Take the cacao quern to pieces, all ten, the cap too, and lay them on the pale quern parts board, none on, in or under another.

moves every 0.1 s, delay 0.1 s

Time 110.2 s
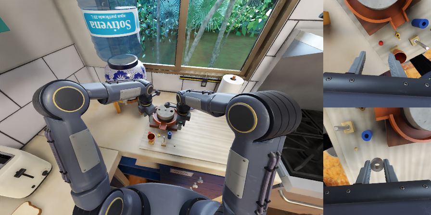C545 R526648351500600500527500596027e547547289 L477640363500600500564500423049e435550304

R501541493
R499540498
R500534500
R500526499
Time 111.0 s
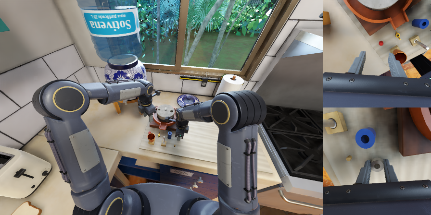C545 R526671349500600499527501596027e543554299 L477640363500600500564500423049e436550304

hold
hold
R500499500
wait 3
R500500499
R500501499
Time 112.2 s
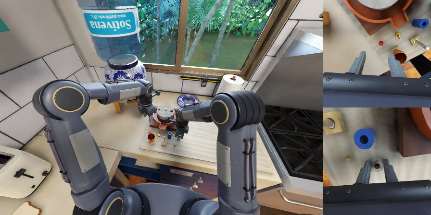C545 R526672349500600499527501596027e543555300 L477640363500600500564500423049e436550304

R501504499501500500500
R500499499500500500500
hold
hold
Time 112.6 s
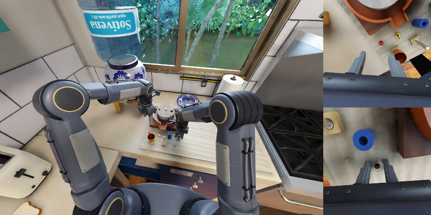C545 R526673349500600500527500596027e543555301 L477640363500600500564500423049e436550304

hold
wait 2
R501499499501500500514
R501499499501500500513
hold
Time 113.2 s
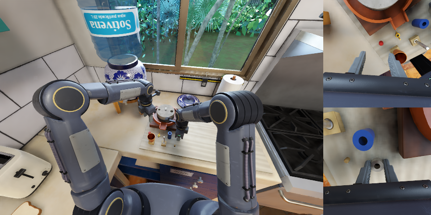C545 R526673349500600500527500596027e543555300 L477640363500600500564500423049e436550304

hold
hold
hold
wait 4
R500492499 L502500503500502500500
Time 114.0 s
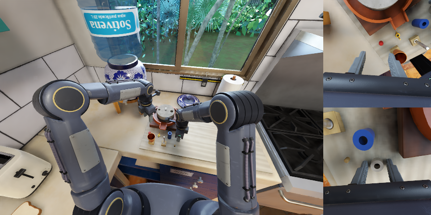C545 R526673349500600500527500596040e543555300 L477640363500600500564500423049e436550304

R501482499500499500503 L503500507500505500500
R501473500500498500500 L504501511500508499500
R501468500500498500504 L505501514501509499500
R500467504500497500500 L506501515501510499500
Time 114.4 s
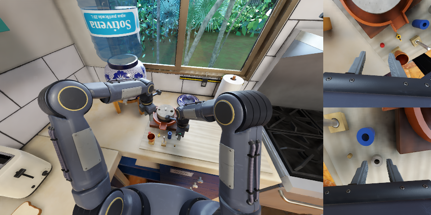C545 R526666349500600500525500597040e545552297 L478640366500600500559500419049e436552306

R500467511500496500505 L507500516501512499500
R499475523500494500500 L507501517501512499500
R498483534500491501500 L507501518501512499500
R497488540499490502500 L506501517500512499500
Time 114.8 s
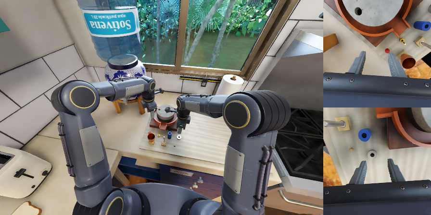C545 R526653357500600500517500598045e548551296 L481641375502600501542500409049e438557314

R498488542500491502503 L507501517500512499500
R499488541501491501500 L507501517501512499500
R499487540501490501500 L506501516501511499500
R499487540500490502500 L505502515501511499500
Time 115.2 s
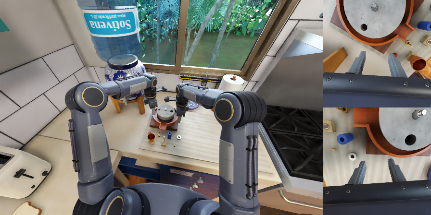C545 R525648373498600499505501600048e547558304 L483642381503600501527500404049e440561318

R498489538500491502500 L505505514501511499500
R499498532501493501500 L504513510501508499500
R499508523501494501503 L503520505500504500500
R499519513 L502523500
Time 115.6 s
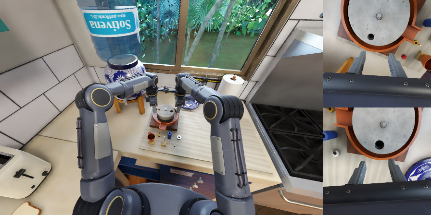C545 R524645390495600499491501600048e545573316 L485646388505600501512500401049e442567323

R499526506 L501521499
R498523501 L501516499
R498517499 L501512500
R499508499
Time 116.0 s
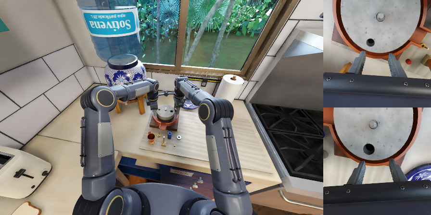C545 R524654393495600499489501599051e545577319 L486654388505600500512500401049e443570325

L500501499
hold
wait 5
R499499498 L501499499
R498499498 L502499499
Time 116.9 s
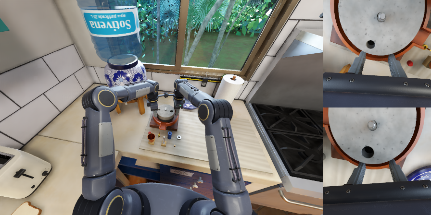C545 R523657393495600499489500599051e545578319 L486656388505600501512500401049e443570326

R497499498 L503500499
R497499498 L503500499
R498499498
hold
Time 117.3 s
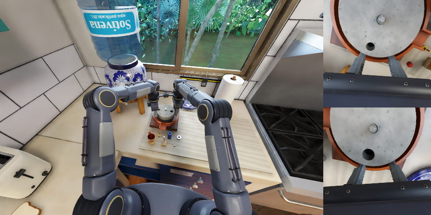C545 R522656392495600499489500599051e544578319 L487656388505600500512500401049e444571326

hold
R500499499 L501499499
R497499498 L503499500
R494499498 L506499500
R492499497 L507499499
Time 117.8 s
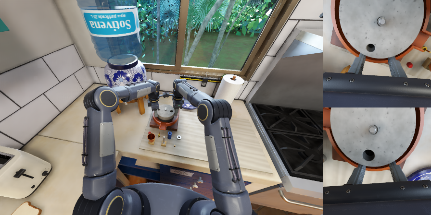C545 R522656392495600499489500599052e544578319 L487656389504600500512500401049e444571326

R489499497 L510499499501500499500
R487499497 L512499500
R485499497 L514500500
hold
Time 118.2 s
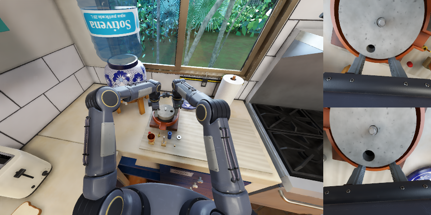C545 R522656393498600499489500599052e543578319 L487656389502600500511500401050e445571327

R484499496 L515500500
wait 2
L515499500
R484498496 L515498500
R484497496 L515497500
R484495496 L515495500
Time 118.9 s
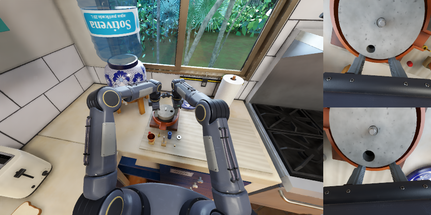C545 R522656393499600500489500599051e542578319 L487656389501600500511500401050e446571327

R484492496 L515493500
R484490496 L515490499
R483489496 L515489499
R483489496 L516489499
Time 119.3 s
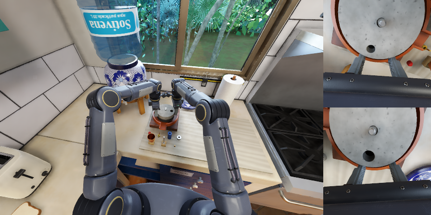C545 R522655392499600499489500599052e542577318 L487654389501600500511500401050e446571326

R484490496 L516490499
R483491496 L516491499
R483493496 L516493499
hold
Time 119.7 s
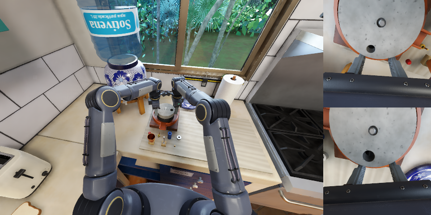C545 R522653392499600499489500599052e542577318 L487652389501600500511500401050e446570326

hold
L516495499
R483493496 L516493499
R483490496 L516490499
R483488496 L516488499
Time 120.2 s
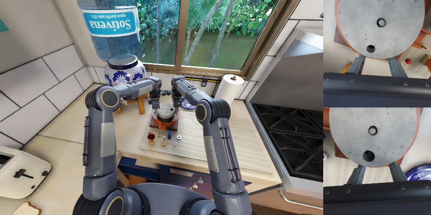C545 R522652392499600499489501599052e542577318 L487651389501600500511500401050e446570325

R483486496 L516486499
R483484496 L516484499
R483482496 L516482499
R483482496 L516482499
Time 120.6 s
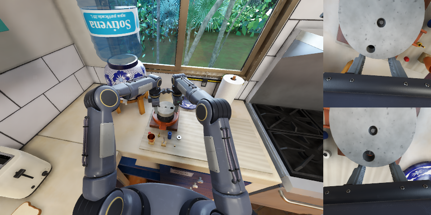C545 R522647393500600499489501599052e542576317 L487646389501600500511500401050e446568324

R484482496 L516482499
R484481496 L516481499
R484482495 L516482499
R484483495 L515483499
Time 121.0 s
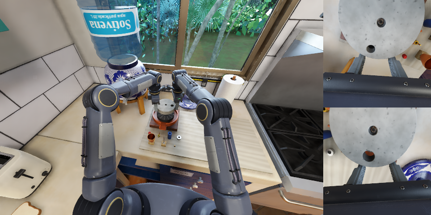C545 R522641393500600499489500599052e542574317 L487640389501600500511500401050e446567323

R483486496 L515486499
R483490496 L515490499
hold
hold
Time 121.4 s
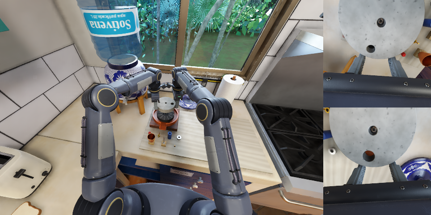C545 R522638393500600499489501599052e542574316 L487638389501600500511500401050e446566322

R485496495 L517496498
R490496494 L522496498
R496496494 L528496497
R504497493 L535496496
R511497492 L539497495
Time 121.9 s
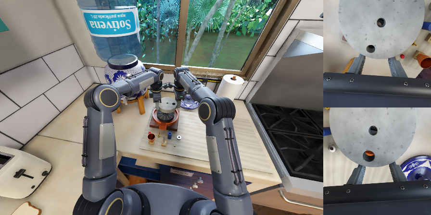C545 R527638392499600499489500599052e545572315 L492638388501600500511500401050e449566323

R516497492 L543497494
R519496492 L543496494
R521496492 L543496494
R522497492 L542497494
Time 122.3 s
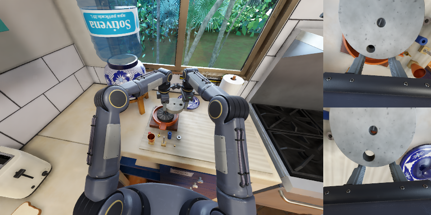C545 R540638390499600500489500599052e552568313 L505638386501600500511500401050e457568324

R522497492 L540497494
R523497493 L540497494
R524497493 L539497494
R526498493 L538497494
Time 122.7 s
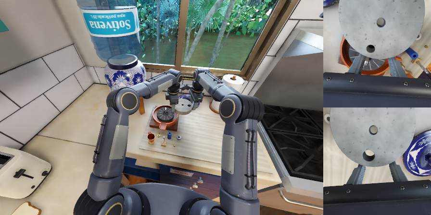C545 R551639388498600499489500599052e558567311 L517638384502600500511500401050e463570325

R527498493 L537497494
R527498493 L535497494
R526499494 L533499495
R524501495 L529501495
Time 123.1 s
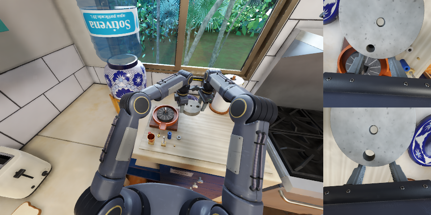C545 R566639386496600499489501599052e566566309 L532639382503600500511500401049e475576325

R521506495 L524506496
R517511496 L519511496
R510516497 L512517497
R504522497 L509523498
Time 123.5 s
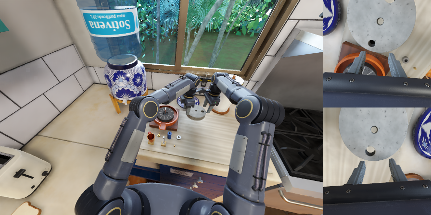C545 R574644385495600499489501599051e571568309 L540644381504600501512501401049e481580325

R500528498 L506529499
R496531499 L505531500
R493532498 L505532500
R492530498 L505530500
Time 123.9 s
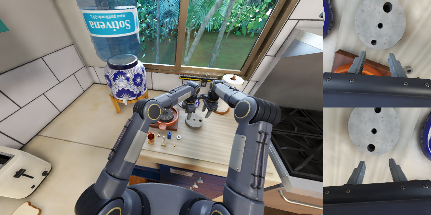C545 R574656385495600499489501599051e572570311 L543656381505600501512500401049e483584327

R492527498 L506527500
R493522498 L506523500
R492516498 L506517499
R493511498 L505511499
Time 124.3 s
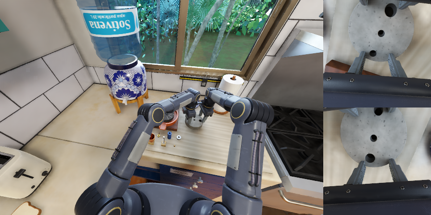C545 R571667385495600499489500599051e571574314 L546667382504600501512501401049e487592329

R493510498 L505510499
R493510499
hold
hold
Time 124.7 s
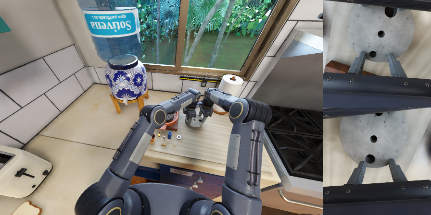C545 R571667385497600500489500599051e571575315 L546667383504600501512500401049e489594330

R494504499 L503503499
R496497499 L501496499
R497486499 L499484498
R500474499 L496472497
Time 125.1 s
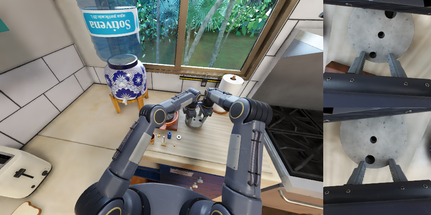C545 R570666384496600499489501599051e570574314 L546666382504600500512500401049e488593328

R502467499 L495466496
R503471499 L495470497
R502482500 L496482499
R500494499 L498494499
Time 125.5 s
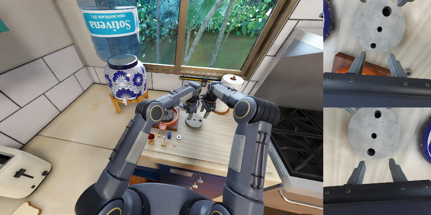C545 R571654385495600499489500599051e571570311 L545653381505600501512501401049e485586327

hold
hold
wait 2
L498500499
R498499499 L497500499
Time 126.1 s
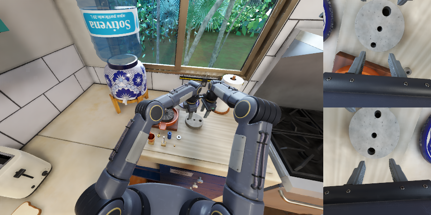C545 R572654385495600499489500599051e571570311 L544653381505600501512500401049e485585326

hold
hold
hold
R498491499500502499497 L495491499500499500500
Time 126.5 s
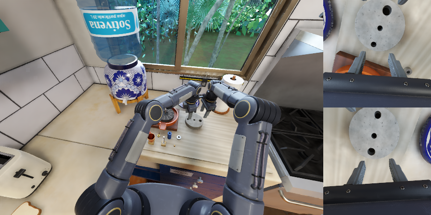C545 R571654385495600499489500599051e571570311 L544653381505600501512500401049e485585326

R497482500500506498495 L491482499500497501497
R496472500501510497500 L486472499500495502500
R496468500501512497497 L484466499499493502500
R493471501500513498500 L481463499499492502500
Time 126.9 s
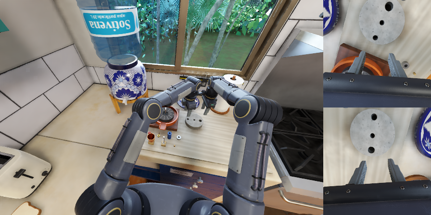C545 R570645385498600500500500600044e569567309 L540645381503600501517501401048e483582325

R489478503500514498500 L479466499499491502500
R485487503500516499500 L477476500499488502500
R483495502500516499500 L475488502500485501497
R483500501499516500500 L475497503500483501500
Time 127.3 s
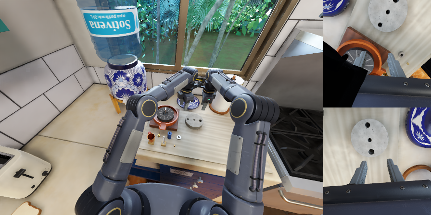C545 R566638386500600500521500598044e565565308 L531633382500600500533500405043e479576323

R483500501500516500500 L476500502500483500500
R484499501500515500500 L477502501500483500500
R483499501500515500500 L475501501500483500500
R483500502500516500500 L477501501500483500500
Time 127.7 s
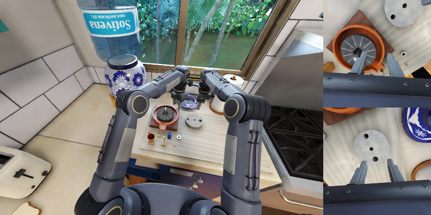C545 R558638387500600500546500589044e559565310 L520633383500600500558500419043e470570322

R483500502500516500497 L477501502500482500500
R484500503500516500500 L478502502500483500500
R484500503501515500500 L478502502500483500497
R484501502501515500500 L476502502500483500500
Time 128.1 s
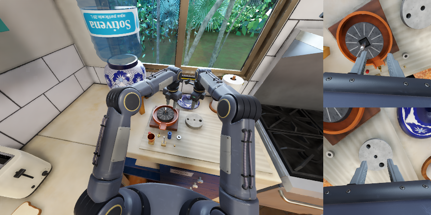C545 R552638389500600500564500577041e556566311 L512634385500600500575500434043e466567322

R484501502500515500500 L476501502500483500500
R485500502500516500500 L476501502500483500500
R485499502500516500500 L477501502500483500500
R484498502500515500500 L478501502500483500500
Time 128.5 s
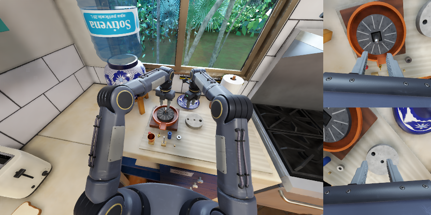C545 R545638391500600500582500558041e550568313 L501635386500600500591500458040e459564320

R484499502500515500500 L478501502500483500500
R484499502500516500500 L478501501500483500500
R484500501500516500497 L477500501500483500500
R484500500500515500500 L477500501500483500500
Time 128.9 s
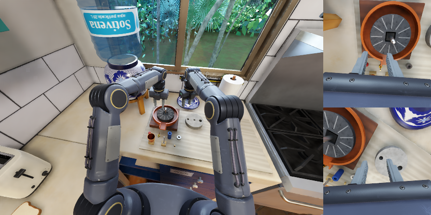C545 R538638392500600500593500537041e546570314 L491636387500600500598500483040e455562319

R484499501501515500497 L476501501500483500500
R486499502501513500500 L480500500500485500500
R489500501500511500500 L484500500500488500497
R492500501500509501500 L487499500500491500497
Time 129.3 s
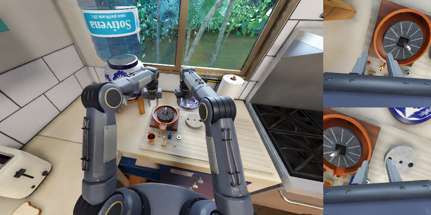C545 R532638393501600500598499518038e542572315 L482636388500600500600500505040e452560318

R495499500500506501500 L491499500500493500497
R498499499500503500500 L495500499
L499500499
hold
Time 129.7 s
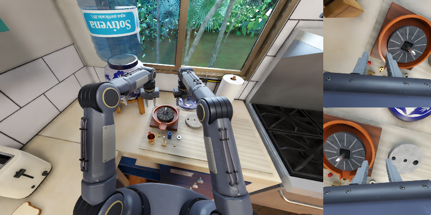C545 R531638393500600500599500512038e541572315 L480636388501600500599499512037e451560317

hold
hold
L500499499
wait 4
L502499498
R501500498
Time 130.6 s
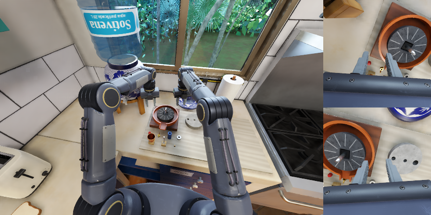C545 R531638393500600500599500512038e541572315 L480636388500600500599500511037e451560317

hold
hold
R500499499
R500500499500500500497 L500500499500500500497
R499503499 L501504499500500500497e498504504
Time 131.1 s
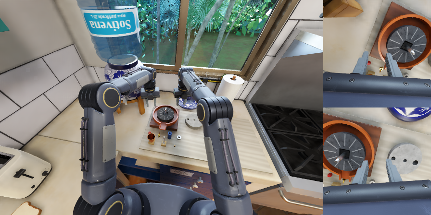C545 R531638393500600500599500512038e541572315 L480636388500600500599500511037e451560317

R498507499 L502509499
R497514499 L503516500501500500495
R497519499500501500487 L503522501501500501489
R496521499 L503524500
